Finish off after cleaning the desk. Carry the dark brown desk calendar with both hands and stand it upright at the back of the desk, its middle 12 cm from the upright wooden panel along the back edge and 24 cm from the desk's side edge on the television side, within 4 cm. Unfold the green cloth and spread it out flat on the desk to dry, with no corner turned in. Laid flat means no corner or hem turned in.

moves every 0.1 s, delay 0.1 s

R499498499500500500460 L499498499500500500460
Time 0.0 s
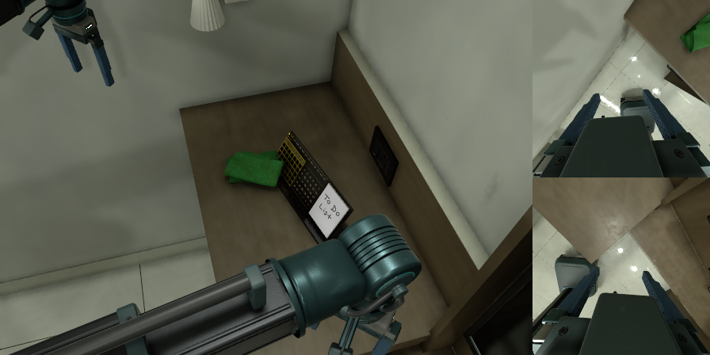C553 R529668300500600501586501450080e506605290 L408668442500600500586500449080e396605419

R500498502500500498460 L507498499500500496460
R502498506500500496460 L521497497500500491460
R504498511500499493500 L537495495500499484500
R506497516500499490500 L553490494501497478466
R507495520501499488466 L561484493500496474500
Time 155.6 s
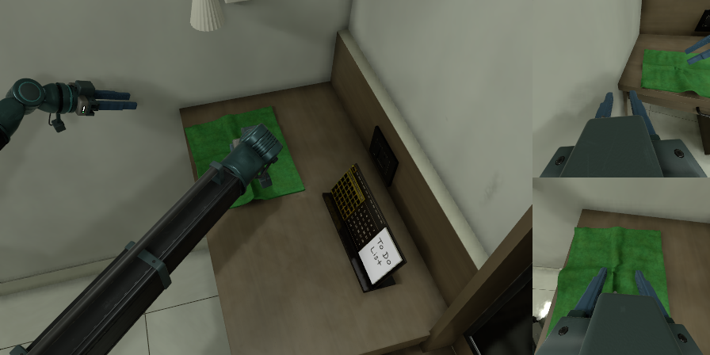C553 R489718436482573566597500526052e485672376 L417704461571551549557500418030e364672407

R497503488497511496500 L510500499499501501500
R494503481497518493500 L516502499499502502500
R493500475498523491495 L521504499498503502500
R491494469501525490500 L525505498497503503500
R490488466504525489500 L528506496497503503500
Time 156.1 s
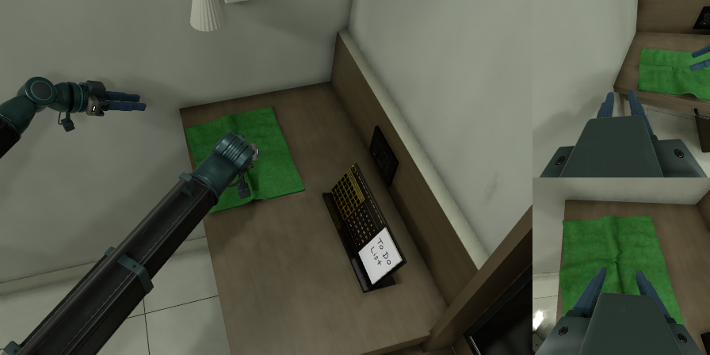C553 R487720429506576564600492501055e469672368 L424706461571554546555500416022e370672409

R487483462507524490505 L529508495497503504500
R485479458509524492500 L530509494496504505500
R485480453510525495500 L530511493496504506500
R485482448511525497500 L529512492496504507500
R491485446510526499500 L525512491496504508500
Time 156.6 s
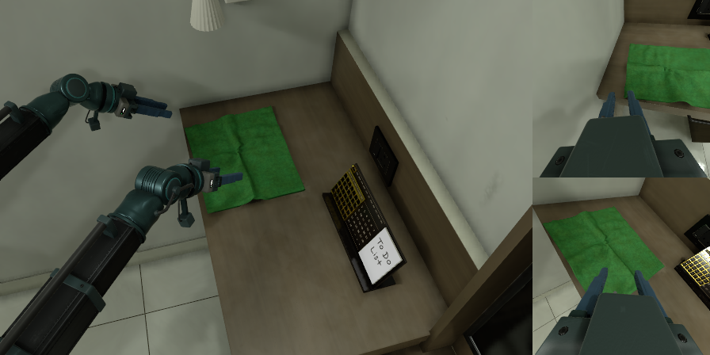C553 R480713407547564561587480454050e440672347 L440712459568562538549498413022e386672413

R496490446509526501500 L521512491497503508500
R501492446508526501500 L518512491497503508500
R504492445508527501500 L515511492497503508500
R505491447508527500500 L513510492497502507500
R506490450508526499500 L511510493497502508500
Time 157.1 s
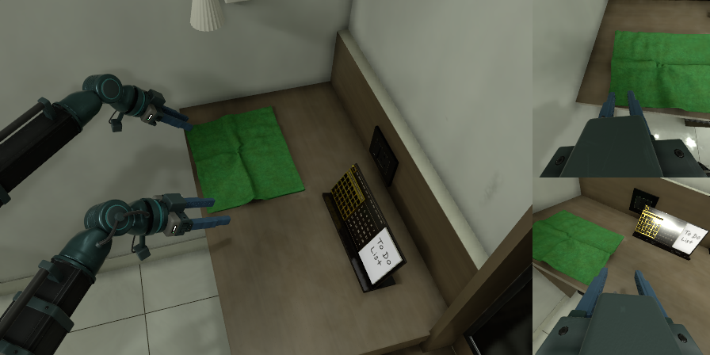C553 R478708377572556541555491417050e424672329 L452719455560574529544499410022e401672415

R504491462507520498500 L508510494497502508500
R502493475505513498500 L507511496496501509500
R501495487503507499500 L505512498496500511500
L503512500495500511500
L502509500496500510500
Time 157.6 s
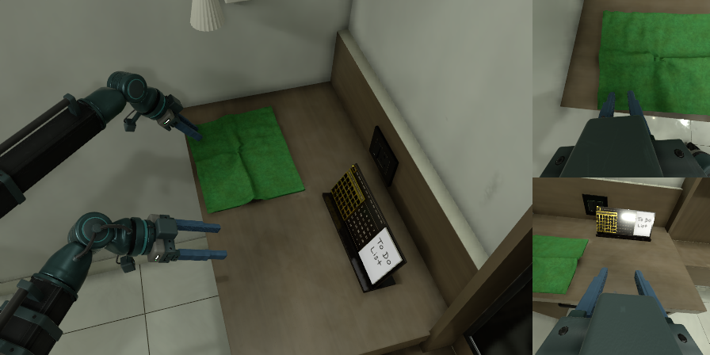C553 R480704359583551522526501403050e419672322 L457726453547585522542500409022e413672418

L502506501497500507500
L502502501498500504500
L502500503
L502499503
L501499503500500500500
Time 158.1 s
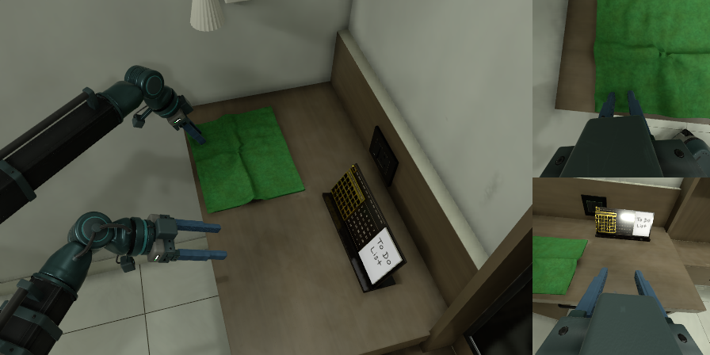C553 R480704359583551522525501403050e419672323 L458729454537591517542500409022e420672422

R500499499
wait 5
R500499500
hold
hold
hold
L500496501502500497500
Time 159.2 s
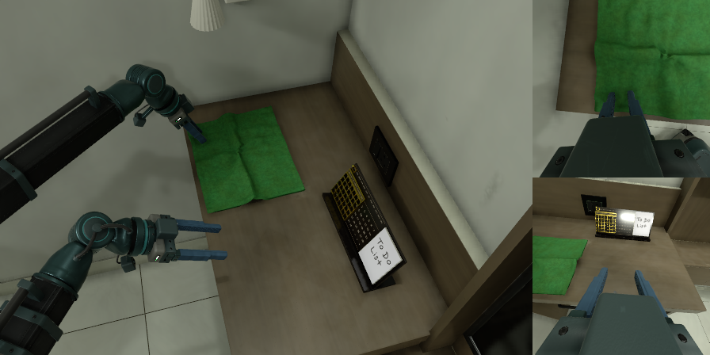C553 R480704359583551522525501403050e420672323 L458729454537591517542500409022e421672423

L498492500503500493500
L492486498505500489500
R499498499 L485481497506500486500
L475478495507500485500
L469477494507500486500
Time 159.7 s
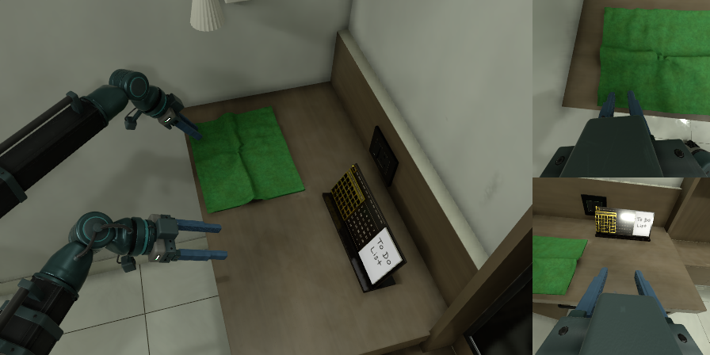C553 R480704359583551522525501403050e420672323 L455725454550584523542500409022e410672418

L473480494505500489500
L482486496503500492500
L491492498502500496500
L496496499
hold
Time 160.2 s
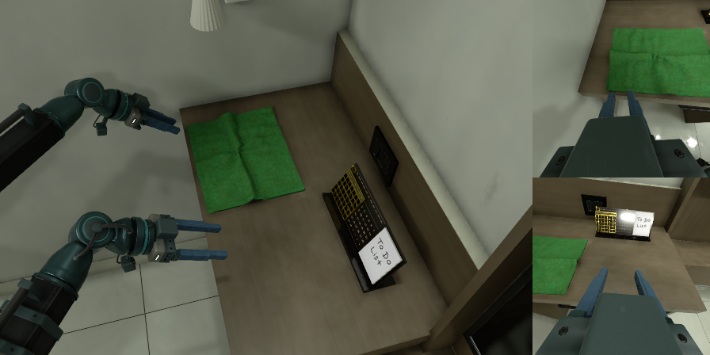C553 R480704359583551522525500403050e420672323 L443717452564571529542500409022e392672411

hold
hold
R500498499500500500530 L493494497501500497540
L486489495502501494540
R499498499 L476483491503501491540
L469477489504501488540
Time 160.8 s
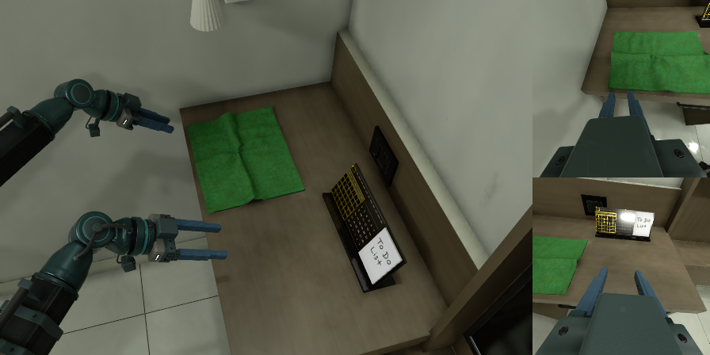C553 R480704359583551522525500403056e420672323 L439714450568567530541499409022e387672409

L465473488506500487540
L466474489506499488538
L473478492505499490500
L483485495504499494500
L492492497502500497500
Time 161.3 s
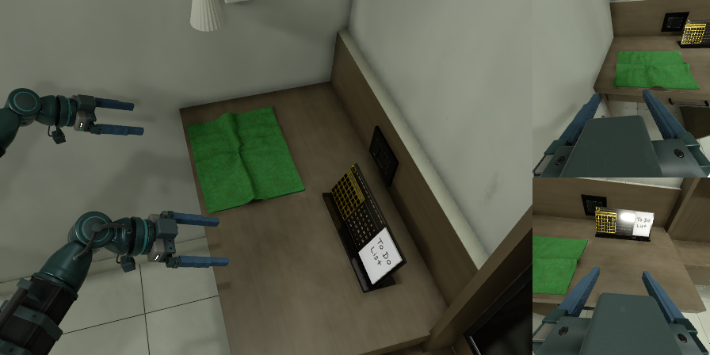C553 R480704359583551522525500403080e419672323 L423703445579549537542500409080e365672399

R500499499
hold
hold
L499498499
hold
hold
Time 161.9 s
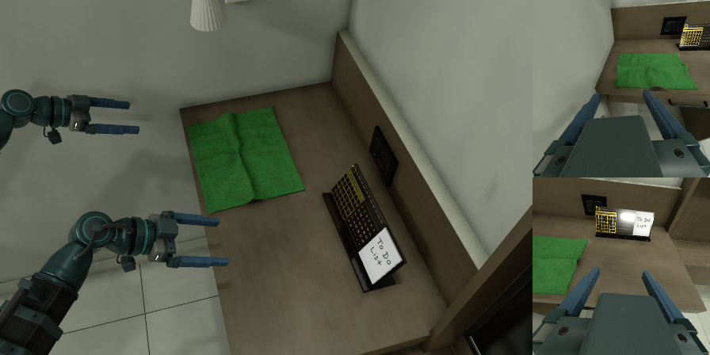C553 R480704359583551522525500403080e420672323 L421702444580547537542500409080e362672398

hold
hold
hold
hold
hold
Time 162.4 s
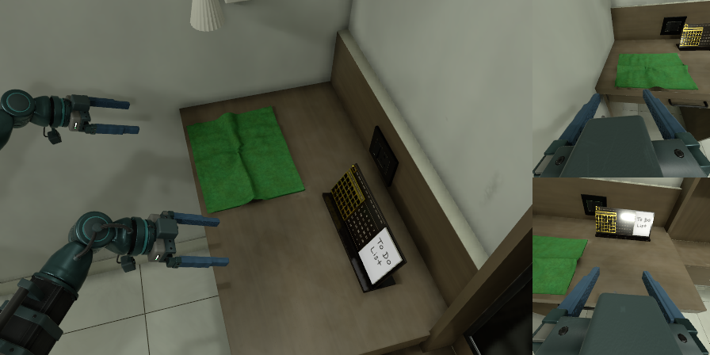C553 R480704359583551522525500403080e420672323 L421702444580547537542500409080e362672398

L500498499
hold
hold
hold
hold
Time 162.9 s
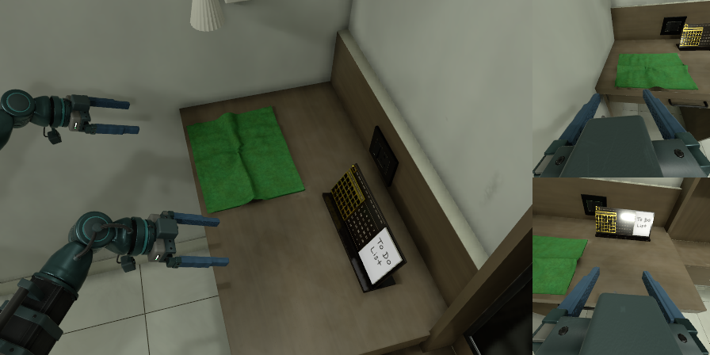C553 R480704359583551522525500403080e420672323 L421702444580547537542500409080e362672398

done
